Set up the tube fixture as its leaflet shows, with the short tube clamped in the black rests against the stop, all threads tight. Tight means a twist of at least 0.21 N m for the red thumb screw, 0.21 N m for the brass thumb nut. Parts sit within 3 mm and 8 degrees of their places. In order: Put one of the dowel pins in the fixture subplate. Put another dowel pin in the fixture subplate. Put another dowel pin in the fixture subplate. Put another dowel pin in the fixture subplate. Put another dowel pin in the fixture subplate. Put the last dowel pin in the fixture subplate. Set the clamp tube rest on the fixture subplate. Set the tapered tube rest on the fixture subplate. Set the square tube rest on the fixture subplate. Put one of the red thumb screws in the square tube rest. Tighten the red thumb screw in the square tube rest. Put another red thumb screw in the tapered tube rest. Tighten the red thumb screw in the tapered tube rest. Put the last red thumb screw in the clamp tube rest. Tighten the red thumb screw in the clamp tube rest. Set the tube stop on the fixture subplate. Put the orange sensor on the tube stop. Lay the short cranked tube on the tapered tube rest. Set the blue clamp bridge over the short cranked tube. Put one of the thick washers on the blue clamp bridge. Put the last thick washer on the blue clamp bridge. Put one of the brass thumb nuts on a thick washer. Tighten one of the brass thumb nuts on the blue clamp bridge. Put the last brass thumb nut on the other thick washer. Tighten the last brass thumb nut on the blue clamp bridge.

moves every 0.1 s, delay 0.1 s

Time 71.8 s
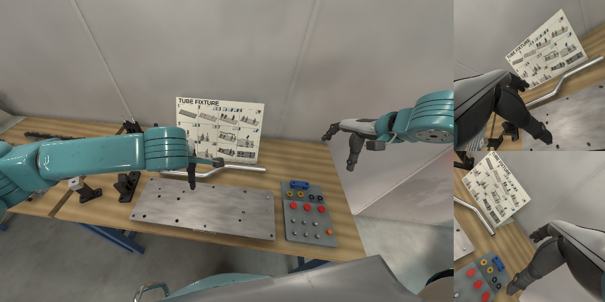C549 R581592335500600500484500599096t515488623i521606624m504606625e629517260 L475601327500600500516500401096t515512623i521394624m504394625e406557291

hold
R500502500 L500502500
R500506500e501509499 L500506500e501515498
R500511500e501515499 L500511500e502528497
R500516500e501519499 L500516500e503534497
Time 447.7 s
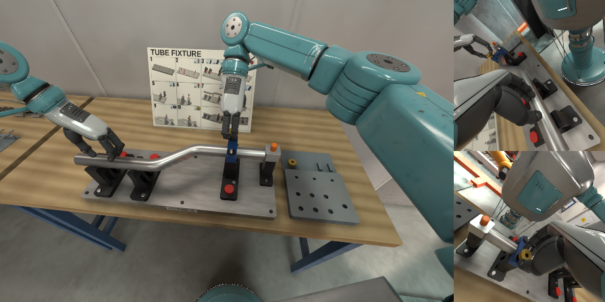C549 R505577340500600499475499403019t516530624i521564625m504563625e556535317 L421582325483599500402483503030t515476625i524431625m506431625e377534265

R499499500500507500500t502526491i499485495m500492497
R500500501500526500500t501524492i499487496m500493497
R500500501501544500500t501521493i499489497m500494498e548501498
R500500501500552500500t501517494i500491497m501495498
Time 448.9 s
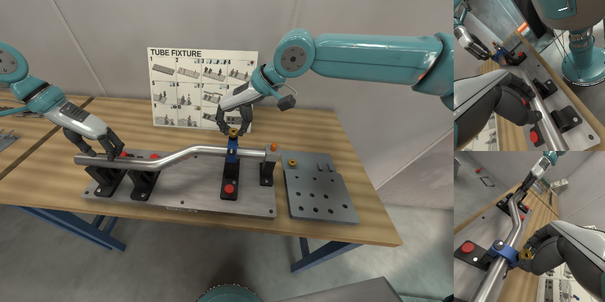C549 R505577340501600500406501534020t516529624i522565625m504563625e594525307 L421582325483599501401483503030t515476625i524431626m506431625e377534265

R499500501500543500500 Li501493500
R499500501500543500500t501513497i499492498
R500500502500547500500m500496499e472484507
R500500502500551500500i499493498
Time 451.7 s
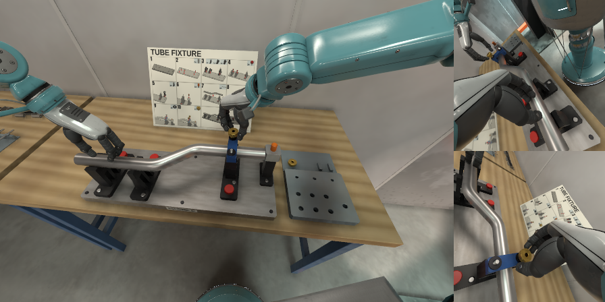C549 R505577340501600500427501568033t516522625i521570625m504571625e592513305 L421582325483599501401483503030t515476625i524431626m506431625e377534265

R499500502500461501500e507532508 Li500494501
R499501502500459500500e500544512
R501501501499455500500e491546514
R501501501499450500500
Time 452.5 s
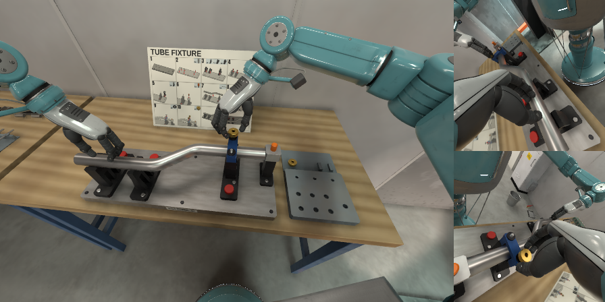C549 R505577340500600500419500441028t515525624i521569625m504569625e575535315 L421582325483599501402483503031t515476625i524430625m506431625e377534265

R499500501501445499500t500501500i500496500m500496500
R499500501501455499500t500503499i500498499m500499499
Rt501518494i499490497m500495498
R500500501501497498500t503531488i499482494m500492496 Li500495502
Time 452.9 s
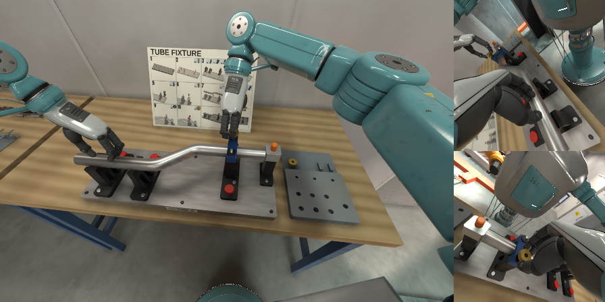C549 R505577340499600499472499404023t515527625i521566625m504564625e558535317 L421582325483599501402483503031t515476625i524430625m506431625e377534264

Rt504534486i499480493m500491496e501495499
R500500500i499479492m500491496
Rt504531487i499480493m501492497
Rt504528489i499482494m501494498
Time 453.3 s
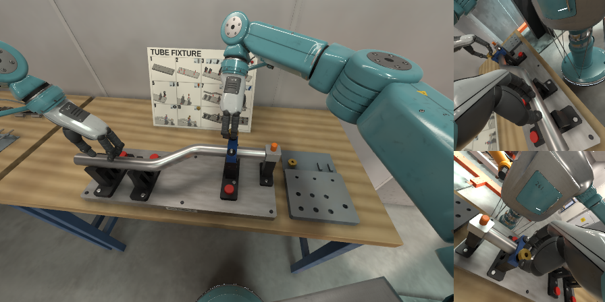C549 R505577340500600499475499403018t515530624i522565625m504562624e556534317 L421582325483599501402483503030t515476625i524431626m506431625e377534264

R501500500500508499500t503524492i499486496m501496499
R501500500501528499500t503521493i498488496
R501500500501546499500t504518495i498490497m500497499e551501497
R501500500500553499500t504515495i499492497
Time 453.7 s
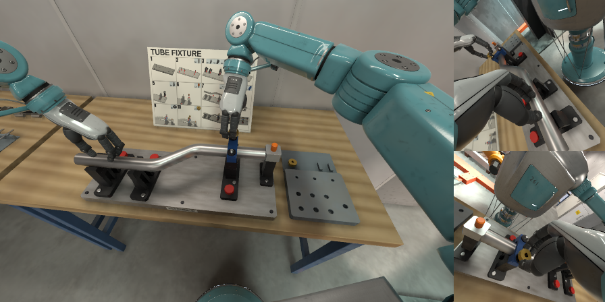C549 R505577340500600500458500409019t514529624i522565625m504563624e562535317 L421582325483599501401483503030t515476625i524431626m506431625e377534265

R500500501500554500500t504514496i499492498m500498499e554496489 Li500494500
R500501501500554500500t504513497
R500500500500553500500t504516495i499490497m500497499
R500500500500550500500t503518495i499488497m500496499e532482485
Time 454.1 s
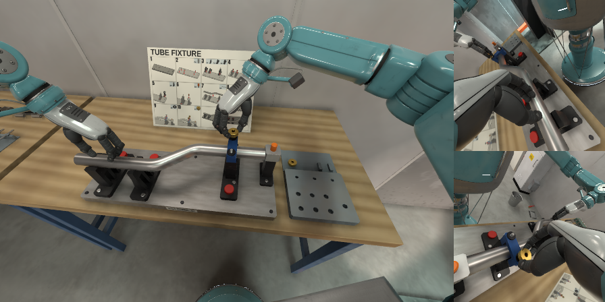C549 R505577341501600500406501465020t515529624i521566625m504563624e584533313 L421582325483599501402483503030t515476625i524431625m506431625e377534265

R500500500501547501500e522473486
R500500500501545501500
R500500500500542501500
R499501500500541500500t503515496i500490497m501497499e494474496 Li501494502
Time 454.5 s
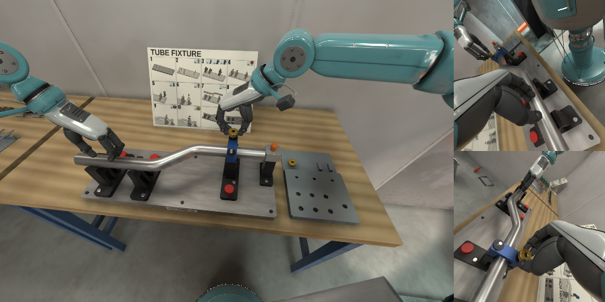C549 R505577340501600500406501535020t515529624i521566625m504563624e594524307 L421582325483599501402483503031t515476625i524430625m506431625e377534265

R499501501500542500500t503514496
R499500501500543500500t503513496i500491497m500498499 Lm500499501
R499501501500547500500e471483507
R499501501500551499500
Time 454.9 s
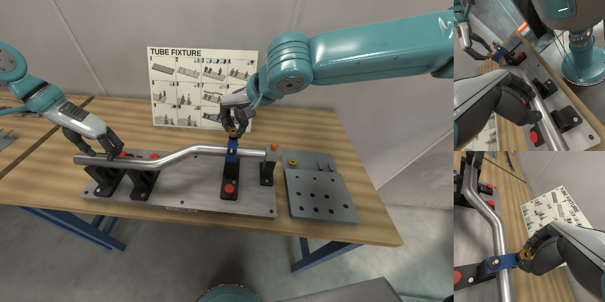C549 R505576340500600500444501583020t515529624i521565625m504563624e590515306 L421581325483599501402483503030t515476625i524431626m506430625e377534265

R499500501500553499500t503516495i499491497e453485509
R499500501500554499500t503518495i499490497m501497499 Li500494501
R499500501500554499500t503519494i499489497 Lm500500499
R500500501500554499500e452499504
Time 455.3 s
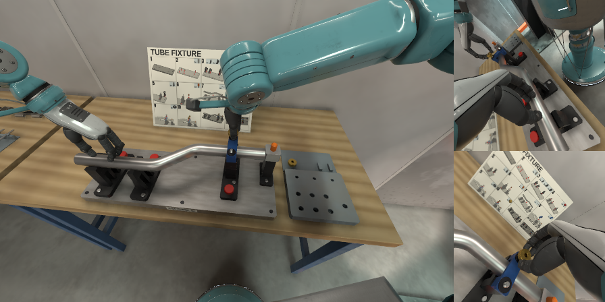C549 R505577340500600499517501599020t515529624i521565625m504563624e572509310 L421582325483599501402483503031t515476625i524431626m506430626e377534265

R500500501500553499500
R500500501500553499500t504519494e458507501
R500500501500554499500e459503497 Lm500500501
R500500501500552499500t503515496i499492497m500497499e463498493
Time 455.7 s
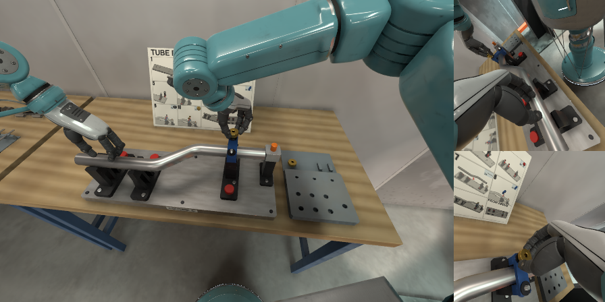C549 R505577340499600500582501558020t514529624i521565625m504563624e553511312 L421582325483599501402483503031t515476625i524431626m506430625e377534265

R500500501500536499500t501506499i500497499m500499500 Li500494500
R500501502499516500500t500499500i500501500m500501500
R500501502499487500500t500499500i500501500m500501500e504493498
R500501501499461500500t501499500i500502500m500502500
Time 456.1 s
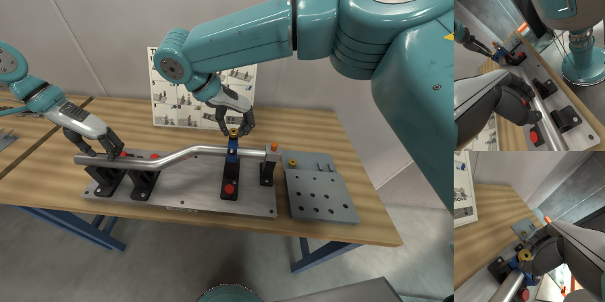C549 R505577340500600500600500509022t513527624i521565625m504563624e543511310 L421582325483599501402483503031t515476625i524430625m506431625e377534265

R500500500499448500500t501499500i500503500m500502500
R500500500499446500500t500497500i500504500m500504500e535486498
R500500500500446500500t500496499i500502500
R500501500500446500500t500497499e545493497 Lm500499500
